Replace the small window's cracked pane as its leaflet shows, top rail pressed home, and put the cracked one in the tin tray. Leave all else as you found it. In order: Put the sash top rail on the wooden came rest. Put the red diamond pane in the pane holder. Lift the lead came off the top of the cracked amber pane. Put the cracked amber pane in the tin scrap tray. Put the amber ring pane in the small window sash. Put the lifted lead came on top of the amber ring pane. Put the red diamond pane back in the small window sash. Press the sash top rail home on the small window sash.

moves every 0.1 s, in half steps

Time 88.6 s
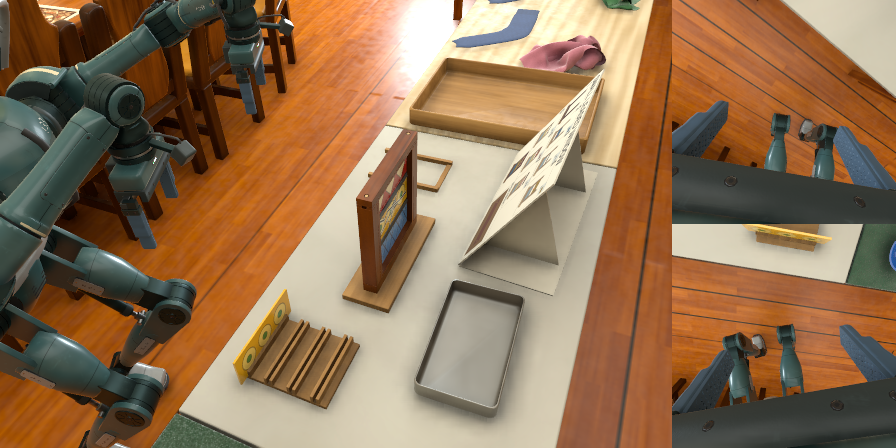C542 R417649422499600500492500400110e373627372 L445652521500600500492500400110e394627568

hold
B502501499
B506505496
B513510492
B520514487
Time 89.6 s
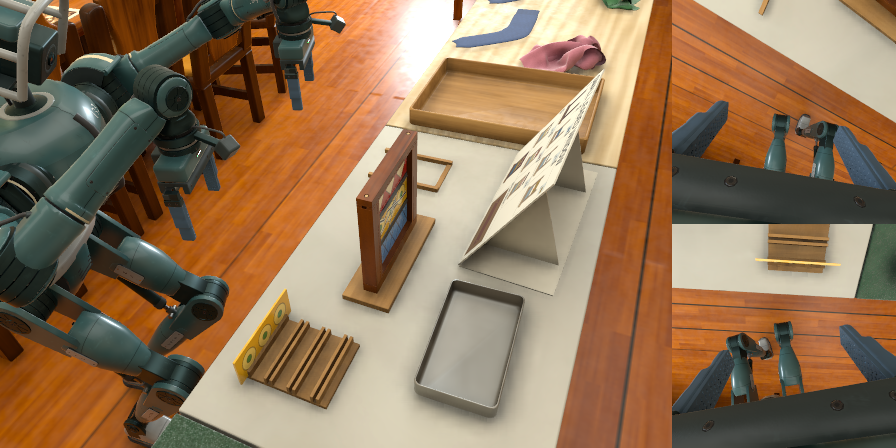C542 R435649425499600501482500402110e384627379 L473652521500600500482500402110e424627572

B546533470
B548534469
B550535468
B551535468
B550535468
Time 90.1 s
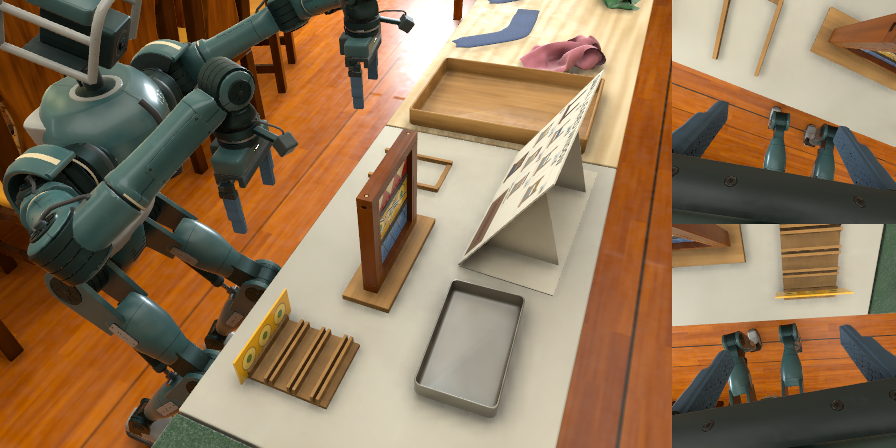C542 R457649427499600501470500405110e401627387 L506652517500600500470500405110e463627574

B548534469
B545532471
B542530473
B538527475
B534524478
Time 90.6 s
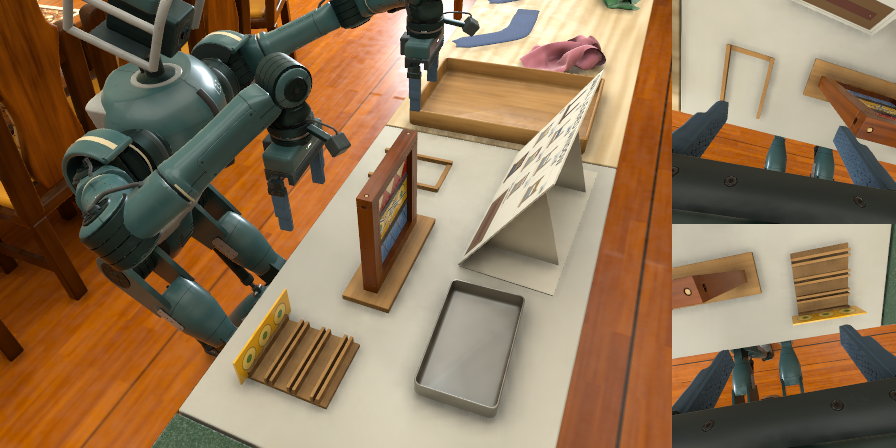C542 R474649426499600501461500408110e416627393 L532652511500600500461500408110e499627572

B529521481
B523517485
B517512489
B511508493
hold
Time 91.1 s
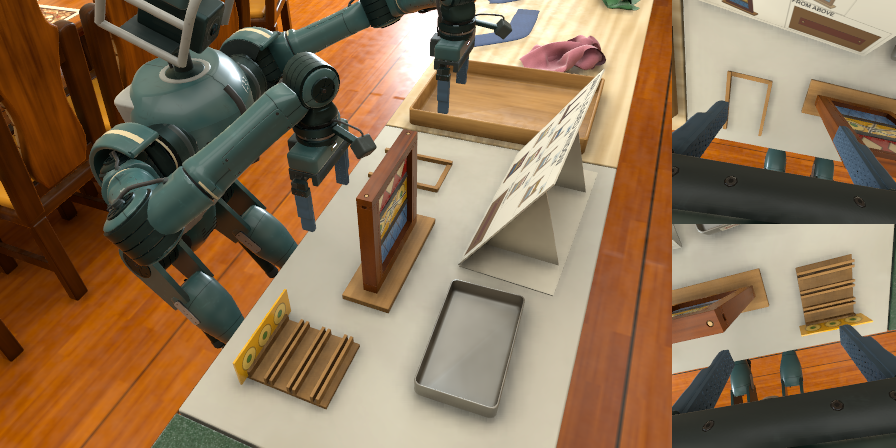C542 R484649425499600501456500410110e424627395 L546652507500600500456500410110e516627569

hold
hold
hold
hold
hold
hold
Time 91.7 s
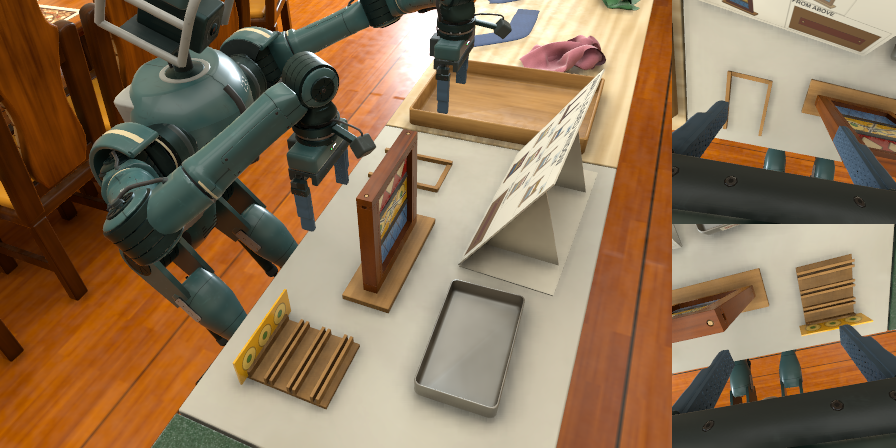C542 R484649425499600501456500410110e424627395 L546652507500600500456500410110e516627569

R496500492500514500460e487492498 L488498485500486500460e496488495
R489502483500532500460e472482496 L476496470500468500460e490474486
R480502472500550500460e456472495 L462492451500452500460e482458476
R476504467500562500460e446464495 L454490439500438500463e477448466
R475504465498568499460e443464499 L448490433500432500500e477454459
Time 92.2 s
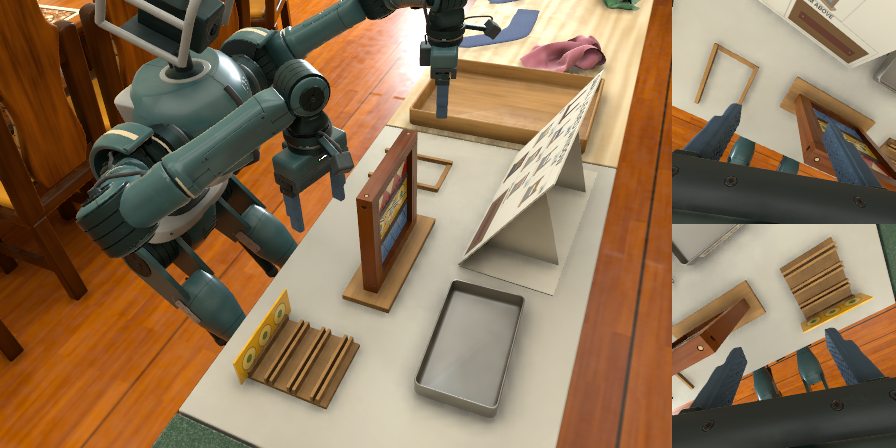C542 R481649421499600501432500426082e415621394 L540651499500600500483500402085e512619564

R475504462498570499500e452480497 L447490432498430499500
R475502462501570498500e459498493 L447490432498428499500
R475502462501572498500e463504490 L447490432499428502500
R474504464500572500500 L448490433499430502500
R475504465500570500500 L448490433500430500500
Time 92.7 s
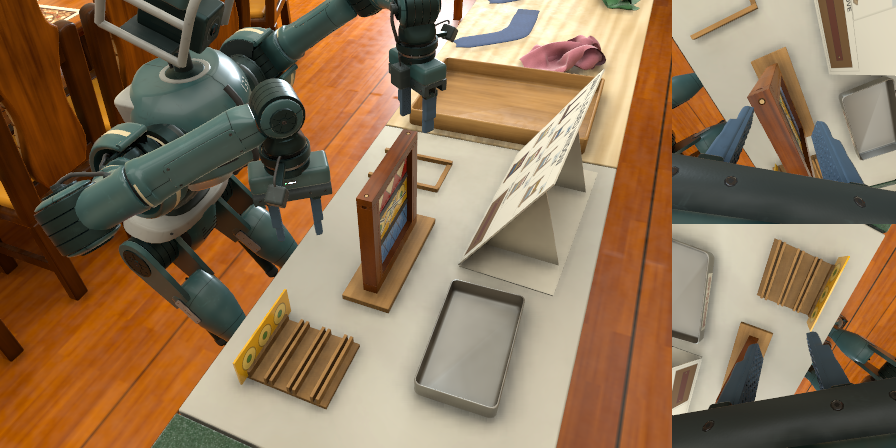C542 R473651410500600501400500492047e404619392 L523648479500600500553500416061e506611550

R475504465498568499500 L449492435500430500500
R476504467500564500500 L451492439498436499500
R480502475500550500500 L464492453498450499500
R488500482500534500500 L476496467500466500500
R496500492500516500500e492496502 L488498485499482502500
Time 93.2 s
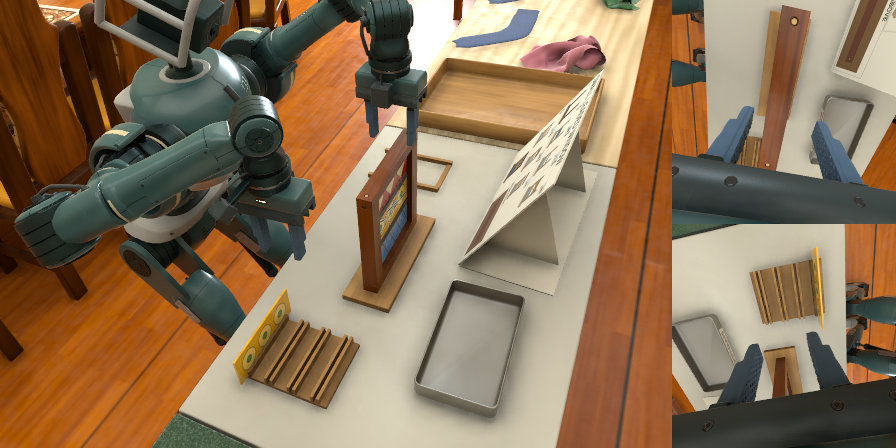C542 R467651402500600500409500542047e397621391 L512646464500600501589500454061e499608536

R499500497
hold
L500500500
L501504498501500498486
L498516499
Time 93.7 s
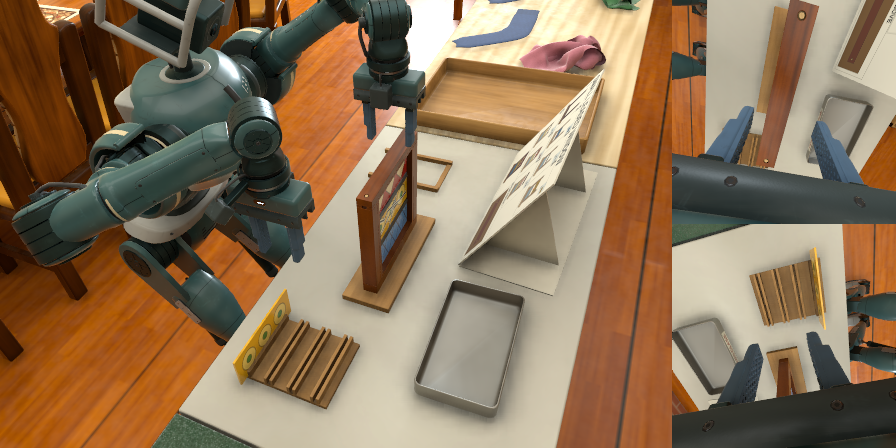C542 R467651402500600500410500544047e397621391 L512646464500600500590500456061e499608536

L497532501
L497546501e512508515
L496556499e514510512
L496552499e513512509
L497542501
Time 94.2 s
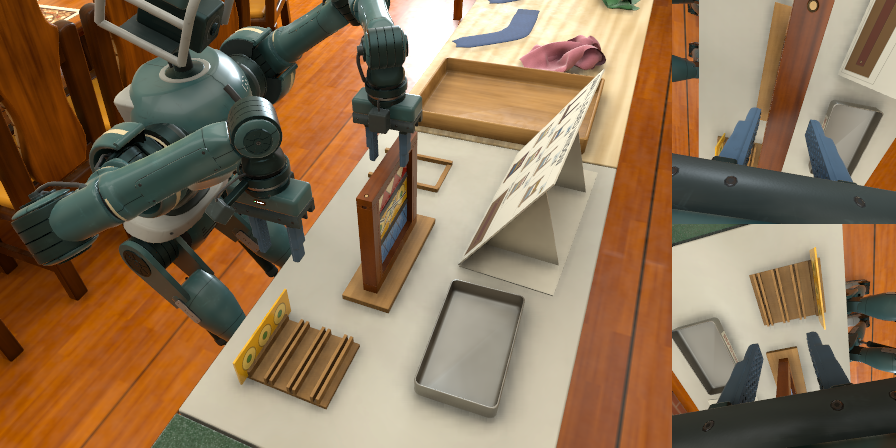C542 R467651402500600500410500544047e397621391 L511657464500600501590500456047e502611538

L500534500
L500528500
L500516500
R500500500
hold
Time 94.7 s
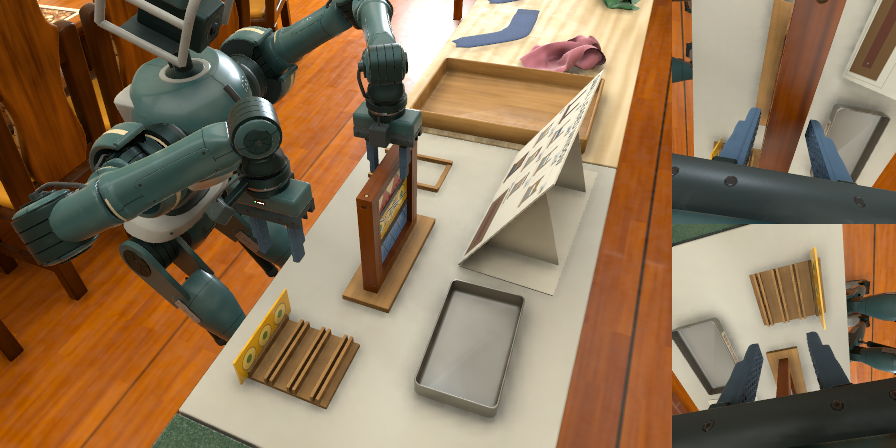C542 R467651402500600500410500544047e397621391 L510664464500600500590500456047e504613538

L500500500499500502460
L500500500499500502460
L500500500500500500460
L500498500500500500463
hold
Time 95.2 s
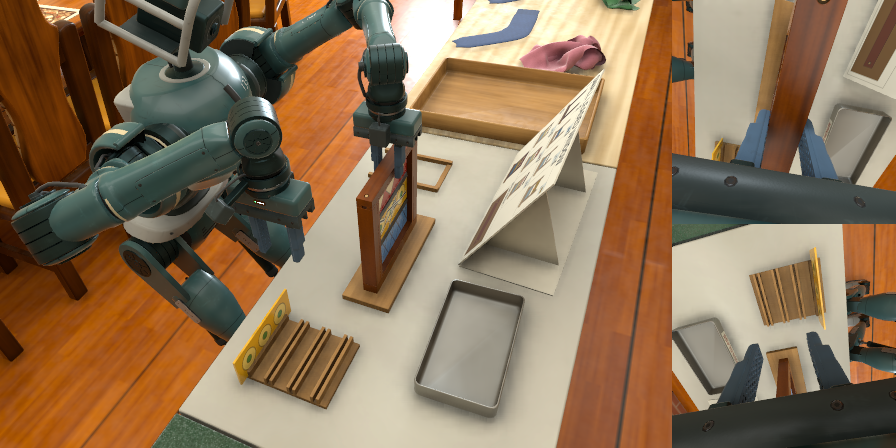C542 R467651402500600500410500544047e397621391 L510665464500600500590501456029e504613539

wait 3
L503492499
L503484499
L503476499
R502500504 L500472500
R512500518 L500466500
R526500536 L501456506
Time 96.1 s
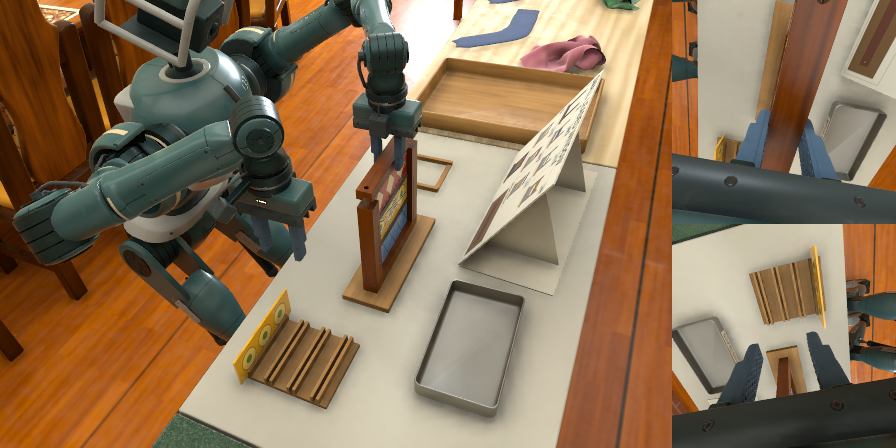C542 R468652403500600500410500544047e398620391 L510659464499600500590500456029e503611538

R543498559 L503458535
R553500576 L504466570
R559500584e565468533 L506480593e512482591
R560498587e567466539 L505494601e511490600
R558498586 L506500604e509500604
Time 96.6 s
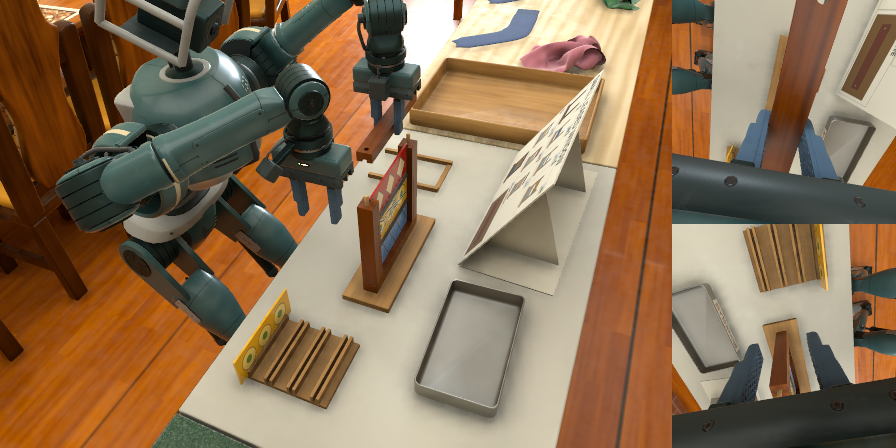C542 R482651423500600500410500544047e414613399 L512651482500600499590500456029e505607557

R561498586 L507500605e505506601
R561498586 L507500605e499512600
R561500586 L505500606e495516599
R559500584 L505504606e490522596
R559498584 L506508604
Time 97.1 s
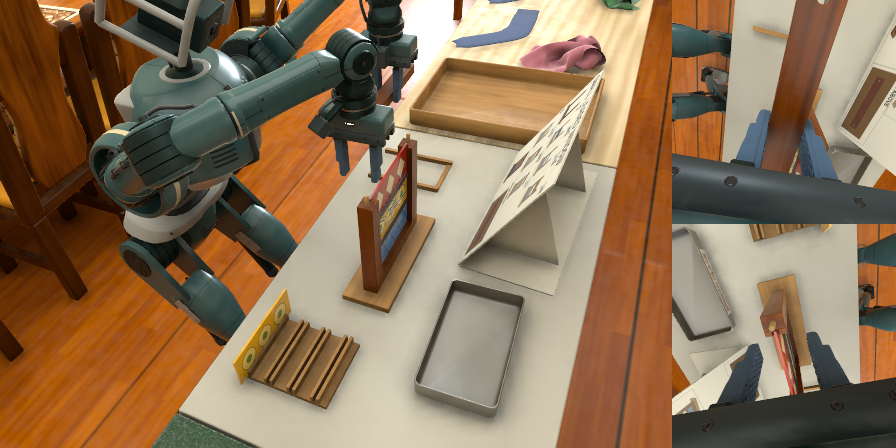C542 R499651447500600500410500544047e434608414 L514652511500600499590500456029e504611585

R558500583 L507518603
R553502576500502500500 L507530598
R537512553 L506548590
R520522528 L503564579
R508516510 L504580560e479554561
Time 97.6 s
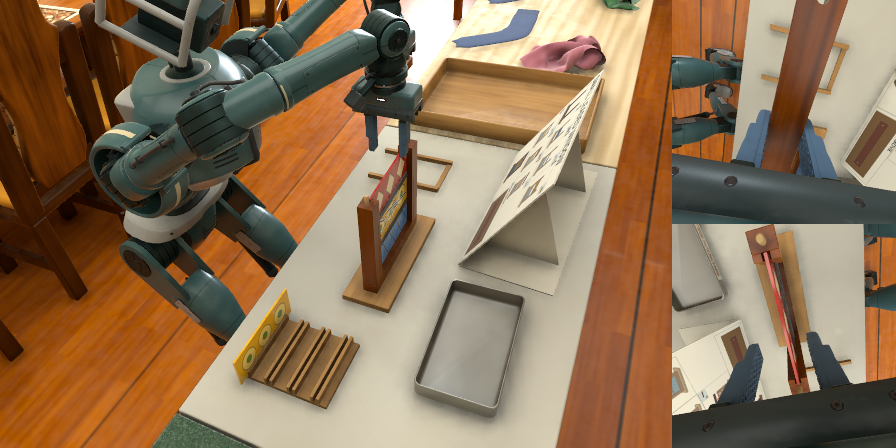C542 R511653463499600500411499545047e447609428 L515663537500600499590500456029e500625609

L504590545e484552547
L502596530e490548534
L501600517e495542523
L500602507e500536512
L502602501e504530505
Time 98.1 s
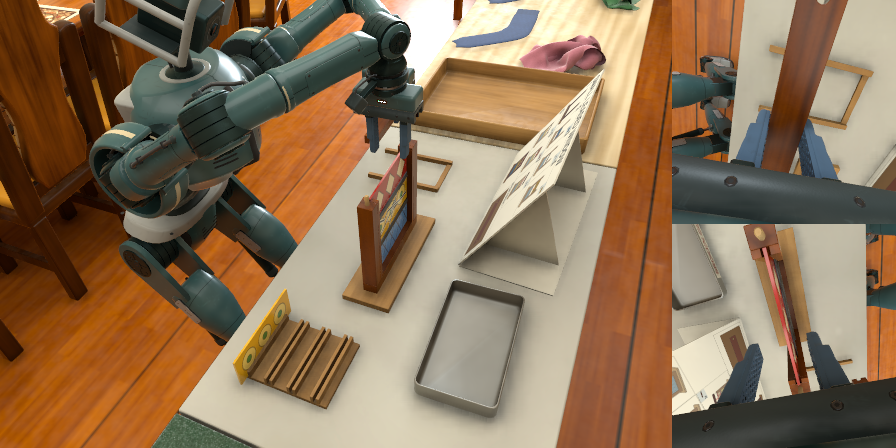C542 R511654464500600500411500545047e447609428 L516687544500600500590500456029e497637617

L500598500e506526502
L500592500e507522500
L500572500
L500548500
L500522500
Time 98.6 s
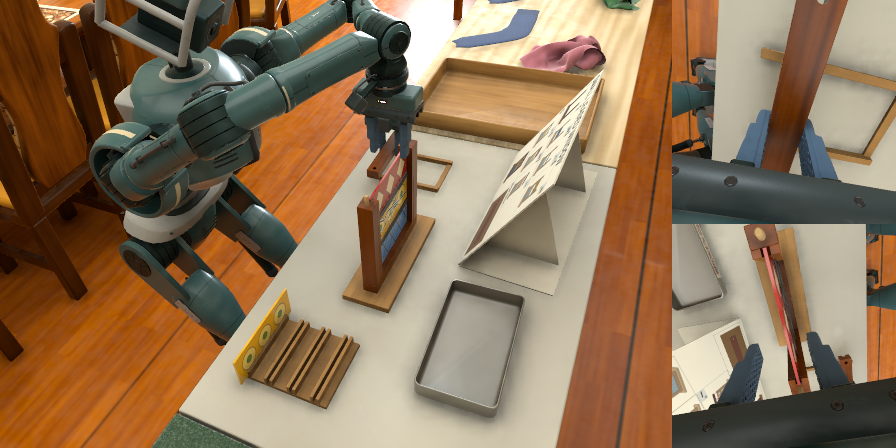C542 R512654464500600500411500545047e447609428 L516711544500600500590500456029e499643617

hold
hold
hold
hold
R498520499500500500474 L502512501
R498540499 L503524499
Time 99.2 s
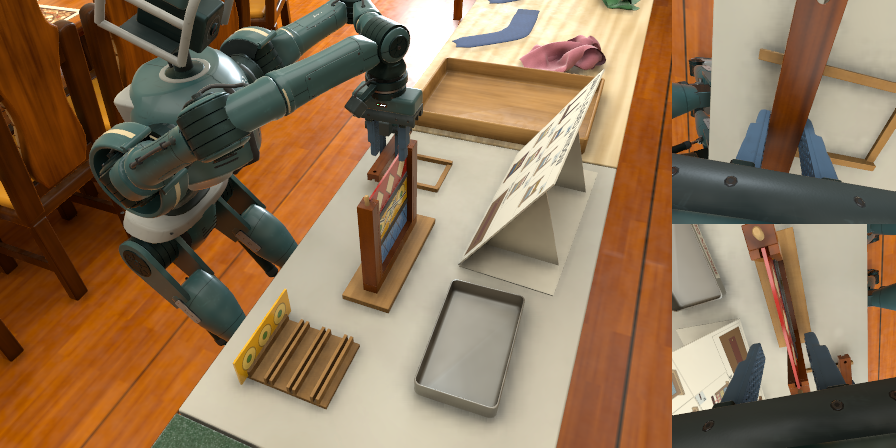C542 R511657464500600500411500545038e447609427 L516714545500600500590500456029e499643617

R498552499 L503530499
R498552499 L504528501
R498544499e499510490 L502520501
R498534499 L500514500
R500518500 L500508500
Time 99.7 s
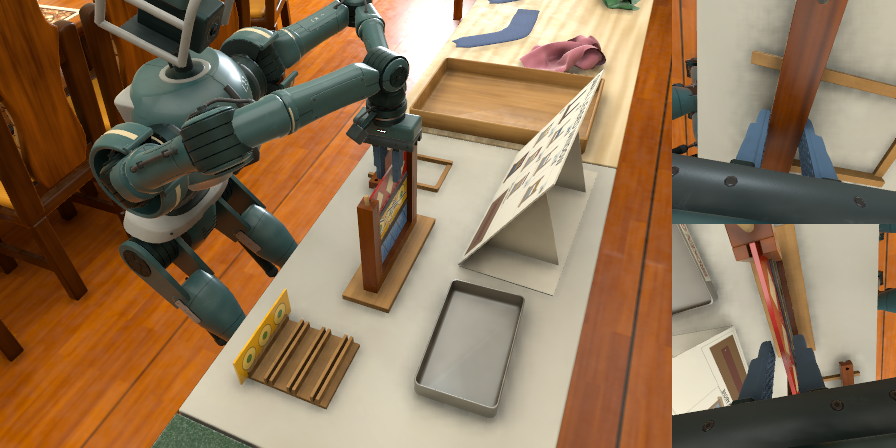C542 R511668463500600500411500545021e448613424 L517720545500600500590500456029e500645616

hold
hold
R500500500500498500479 L500506500500500500518
hold
L500504500
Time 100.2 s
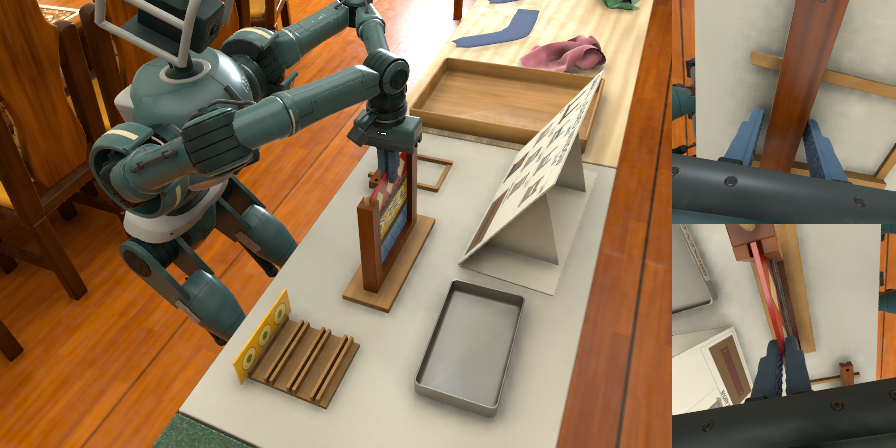C542 R511669463500600500410500544004e448613423 L517720544499600500590500456046e501645615

hold
hold
hold
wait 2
R500480500 L500476500
R500458500 L500452500500500500504
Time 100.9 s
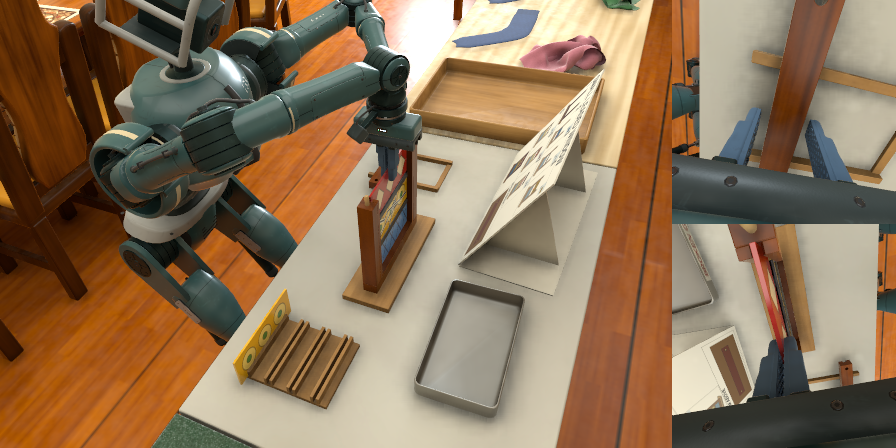C542 R511666463500600500410500544003e448613424 L517717545500600500590500456047e500645616

R499444502 L500426493
R499440502 L499410483
R500438500 L502404468500500500497
R499434497 L502406456
R492428487 L502406449e522446452
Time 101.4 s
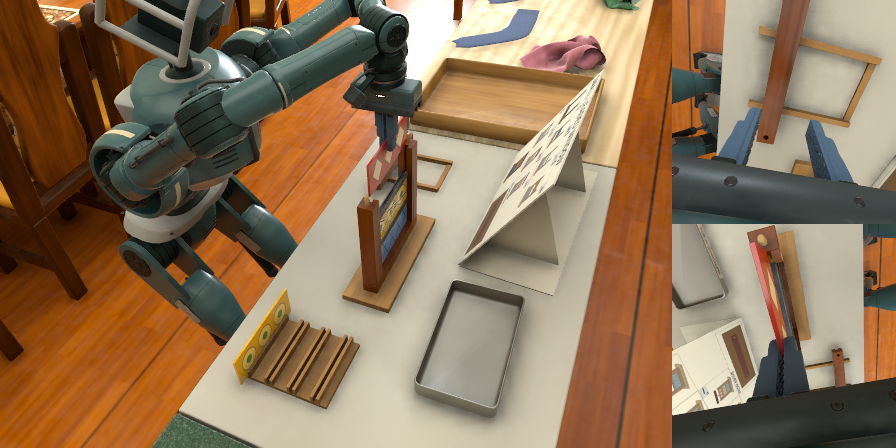C542 R511649463500600500410500544003e446608428 L517692537500600500590500456048e502637612

R480426472 L502406446e520442448
R464450445 L501406448e515446448
R450482424 L501410448e511448447
R444498413e435498431 L503410445
R444498413 L502412442
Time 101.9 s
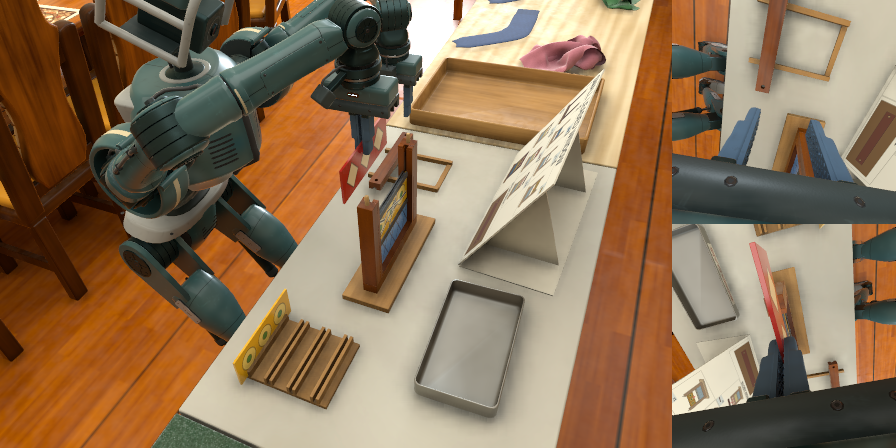C542 R500640447500600500410500544003e434605417 L518669523500600500590500456048e505622597

R443498415 L498420434
R444500413 L496430423
R444500413 L492444414
R443502415e436518456 L490458405
R445508416e434520459 L489474400
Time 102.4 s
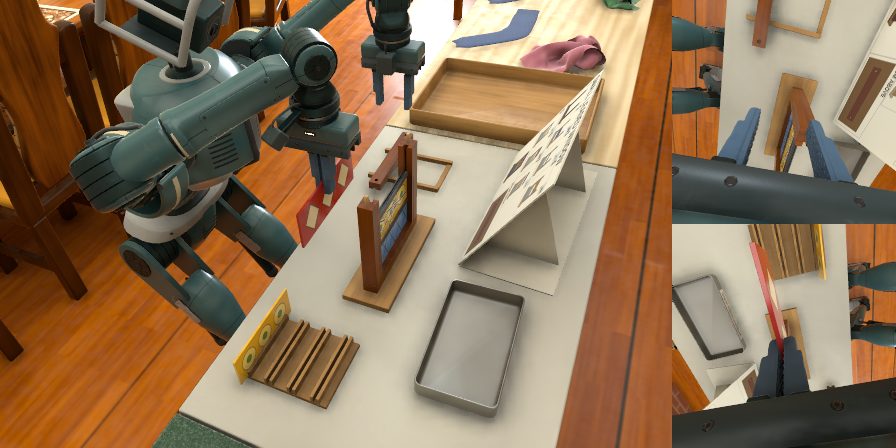C542 R484640424500600500410500544003e417609402 L516651501500600500590500456048e507611575

R447516417 L486486397
R451534422 L484494396
R455554430 L485498395e483492398
R462572444 L486510397e479498400
R474586459 L488528409
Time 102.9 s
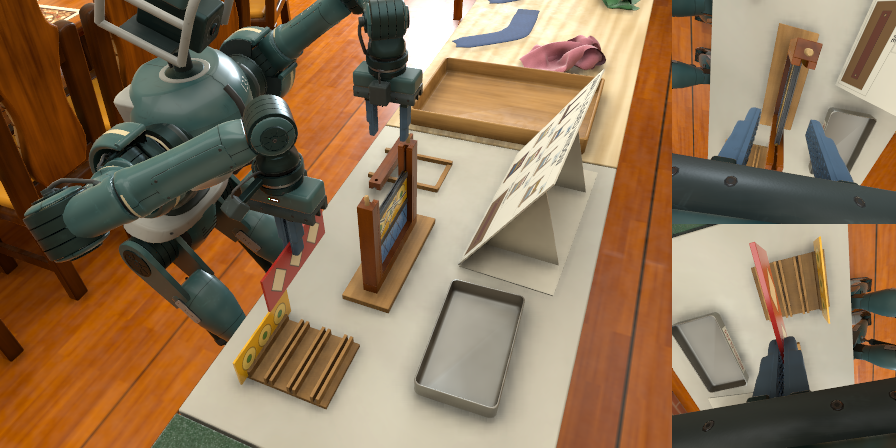C542 R471653404500600500410500544003e401620392 L511650473499600500590501456048e503608546

R487594477 L493558438
R493598488 L498580470
R498598496e484534487 L501572491
R499600497e488530490 L501550498
R500600500e495532489 L500524500
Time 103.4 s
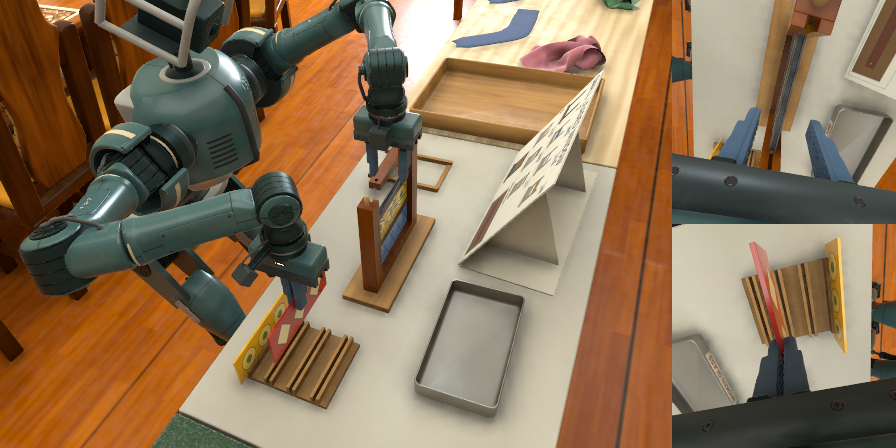C542 R469683400500600500410500544003e396631387 L510667464500600500590500456048e505615539

R500596500e498530492 L500508500
R502582501e502524494
R500564500
R500548500
R500536500
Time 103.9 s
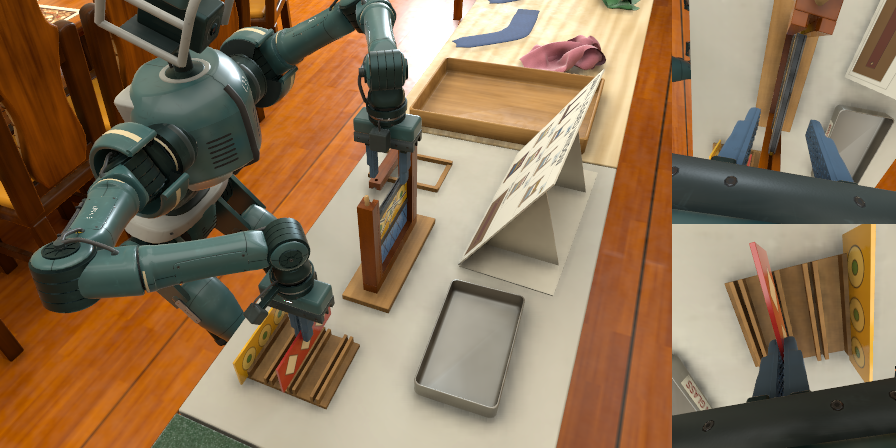C542 R469701401500600500410500544003e396638385 L510667464500600500590500456048e506615539

R500518500
R500504500
hold
hold
R502504501
R503510499
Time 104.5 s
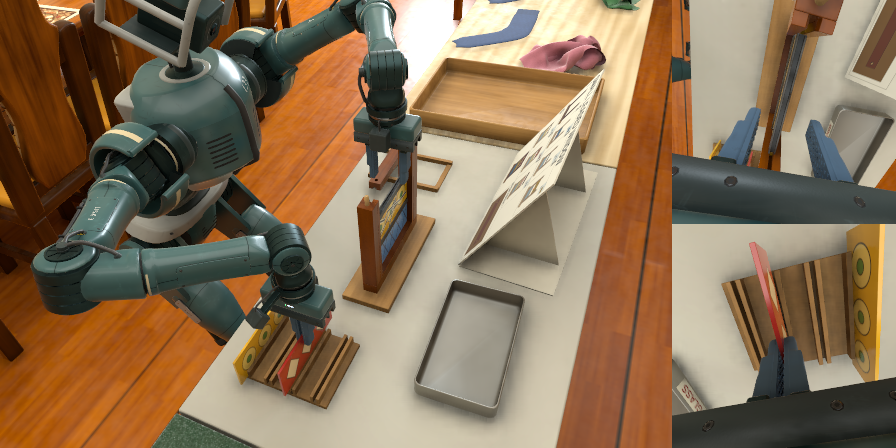C542 R469704401500600500410500544003e397638385 L510667464500600500590500456048e506615539

R501510498
R500508500
R496506502
R493504503
R493504503
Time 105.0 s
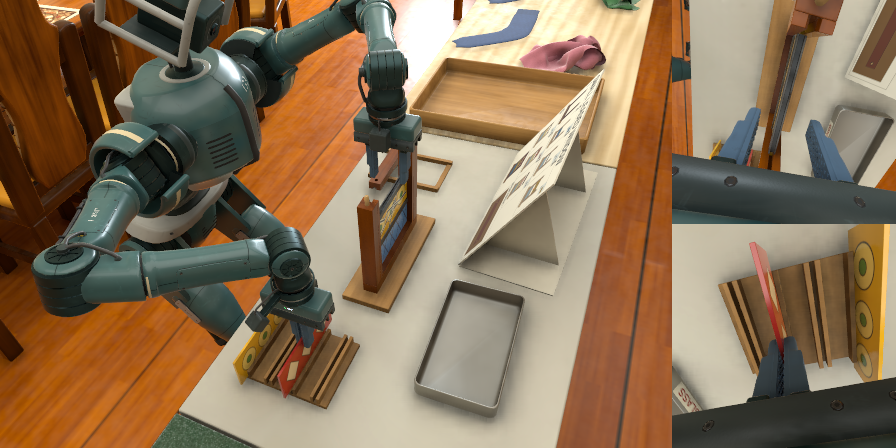C542 R469706401500600500410500544003e396639385 L510667464500600500590500456048e506615539

R493504503500500500500
hold
hold
hold
L499518502501500498480
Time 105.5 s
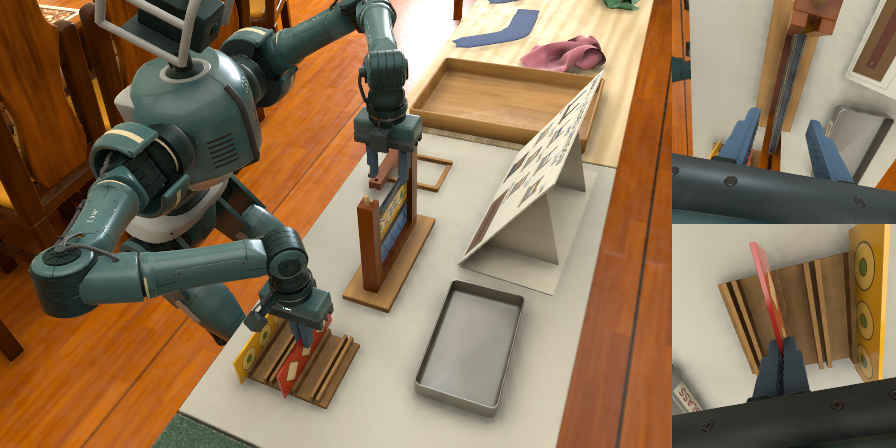C542 R468706401501600499410502544003e396640385 L510668464500600500590500456048e506615539

L499538502
R497506501 L500552500500500500500
R500512500 L500554500
R503516499 L500546500
R503514499 L500534500
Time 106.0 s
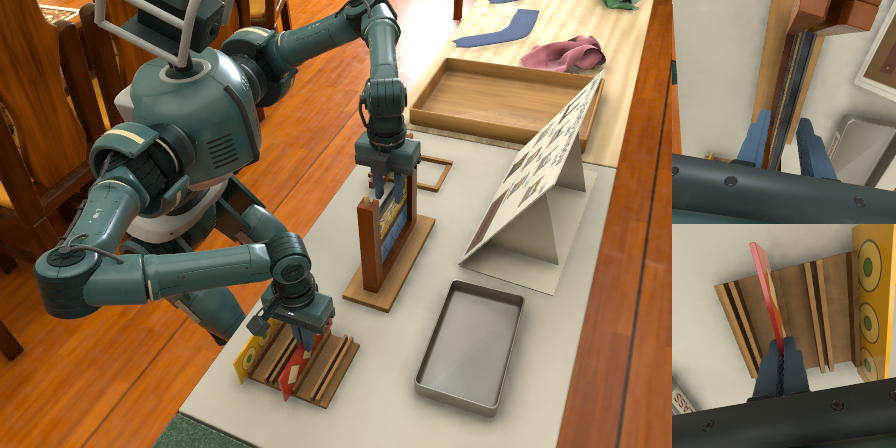C542 R469709401500600500410500544003e397640385 L510681464500600500590500456028e508620539

R503506499 L500518500
R501502498
L500500500
R500500500500500500518 L500500500500500500472
hold
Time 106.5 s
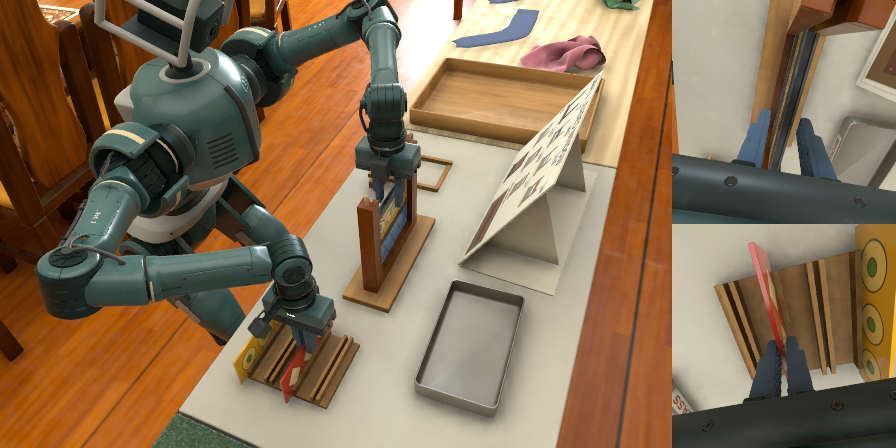C542 R469709401500600500410500544012e397640385 L510682464500600500590500456024e509621539

hold
hold
hold
hold
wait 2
R500478500 L500480500
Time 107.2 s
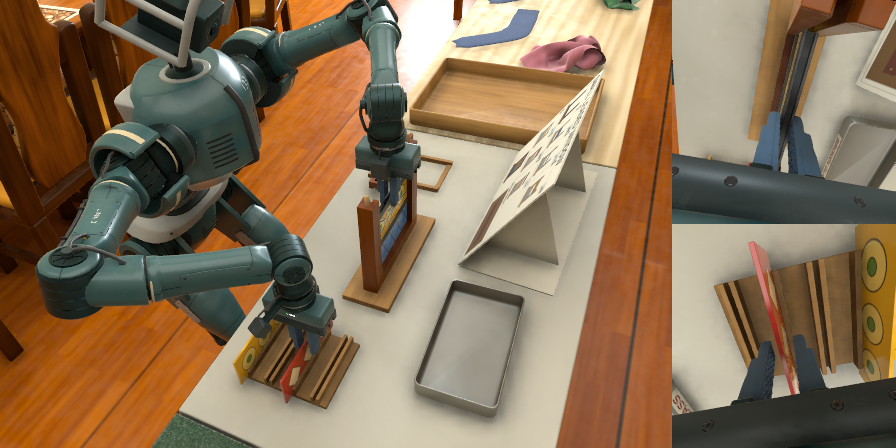C542 R469709401500600500410500544021e397640385 L510682464500600500590500456010e509621539

R500452500500500500525 L500458500e489478502
R504426508 L500444500e486472500
R511410517 L500440500
R520404528e523456513 L500438500
R527406539e534450517 L499436502
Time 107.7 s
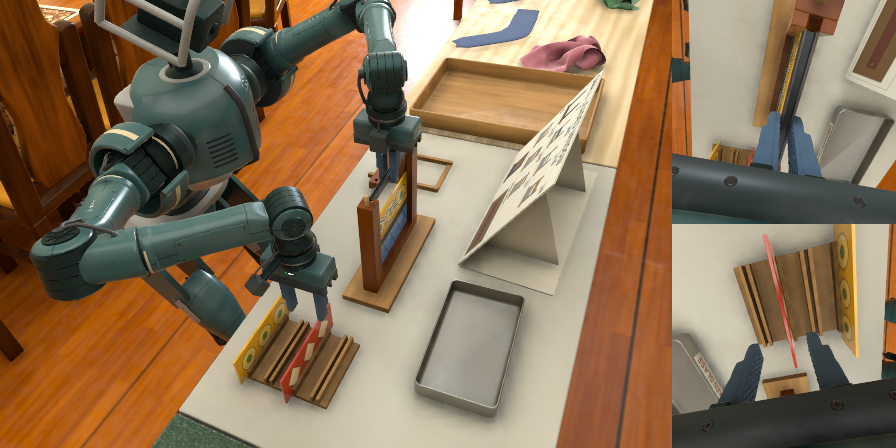C542 R471689404500600500410500544046e399633386 L510668464500600500590500456010e506615539

R531408544e539452521 L502426508
R533412545e542454523 L505420518
R533412548e542452527 L514442552
R535416552 L522472584
R540422560 L525492600
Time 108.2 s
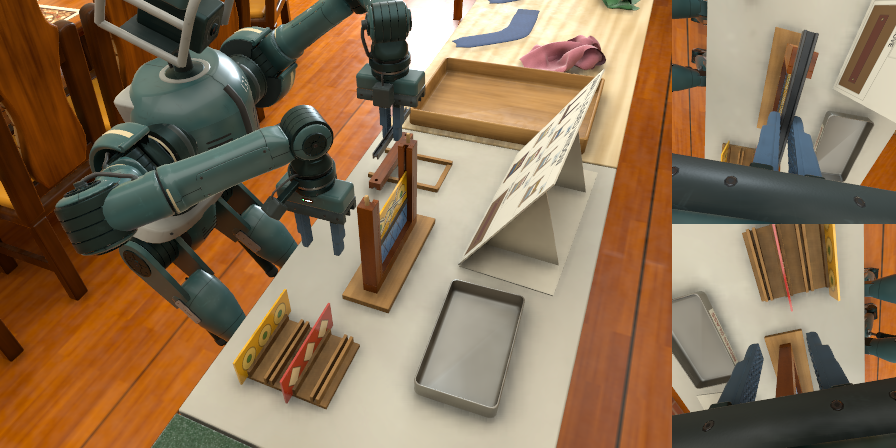C542 R481665417500600500410500544046e411620393 L513652475500600500590500456010e505609549

R544432567 L525498600
R549446575 L525500600e508504596
R552460582 L525500600e502508595
R554474586 L524500602e499514593
R556488587 L525500600e496520590
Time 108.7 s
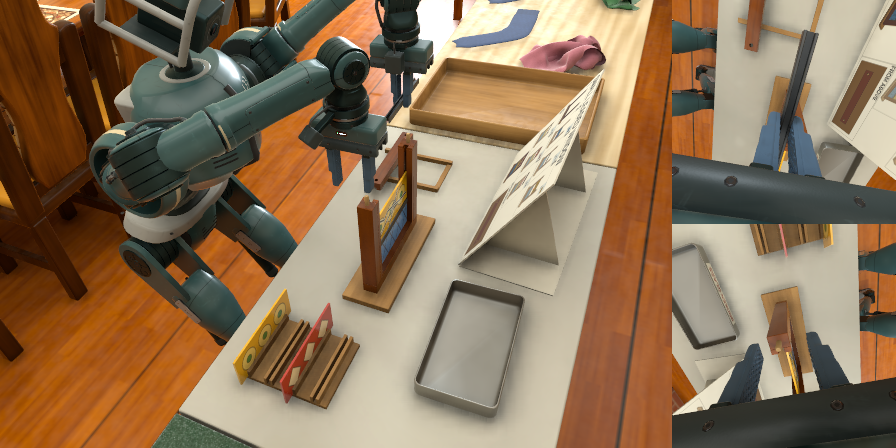C542 R496650440500600500410500544046e428610407 L521652505500600500590499456010e507611576

R556494589 L525500600e492522585
R556500589 L525500600e487526582
R552516584 L525500597e484528576
R544538575 L523500589e483526566
R530566546 L517498569
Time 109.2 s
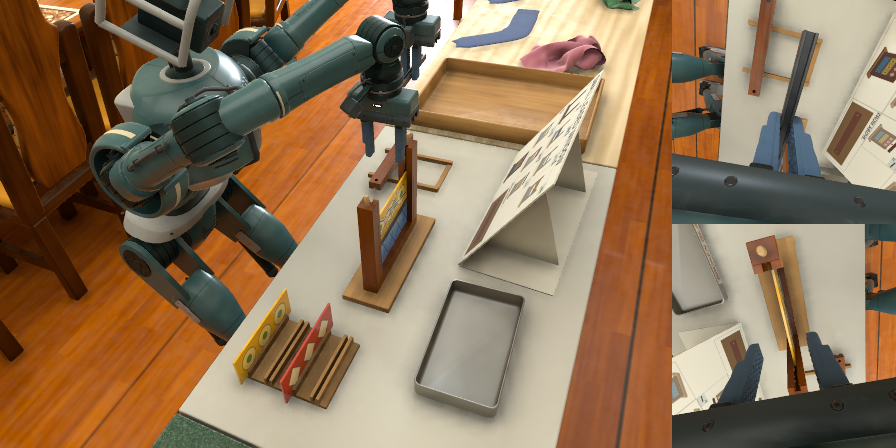C542 R510655462500600500410500544046e445609424 L528652531500600500590500456010e503619598

R512582518 L511498545
R503574502 L506500520
R500550500
R500526500e499504494
hold
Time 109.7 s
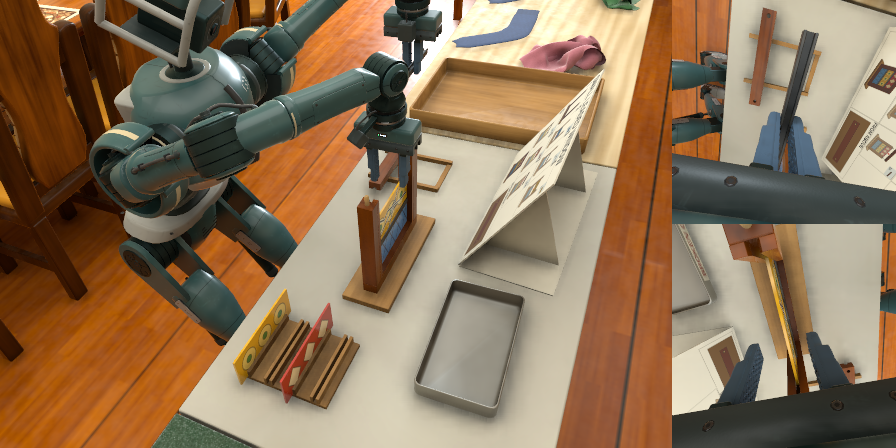C542 R511670463500600500410500544046e448615423 L529652535500600500590500456010e502621602

hold
hold
R500520500500500500475
R498542499
R498554499
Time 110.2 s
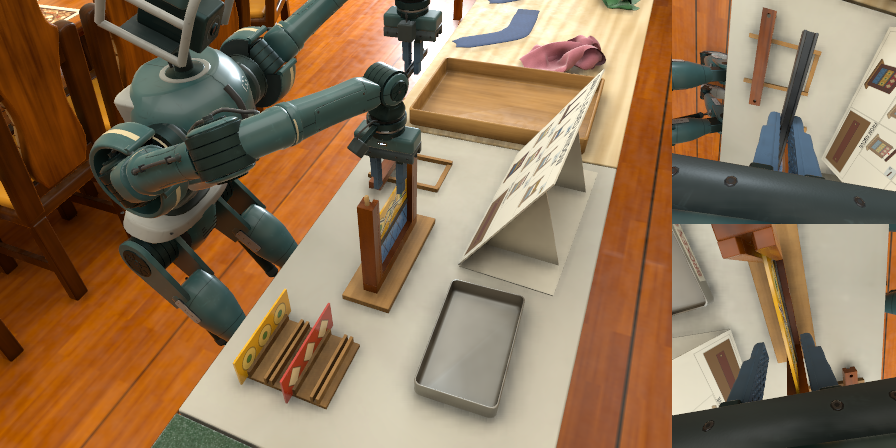C542 R511674464500600500410500544035e449616422 L529652535500600500590500456010e502621602

R500556500
R500548500
R500536500
R500520500
hold
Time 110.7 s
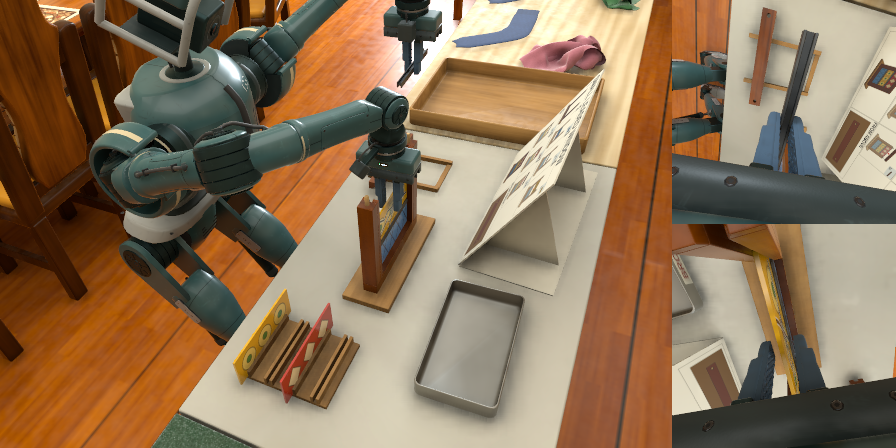C542 R511686463500600500410500544021e451621420 L529652535500600500590500456010e502621602

hold
R500498500500500500479
hold
hold
R500500500
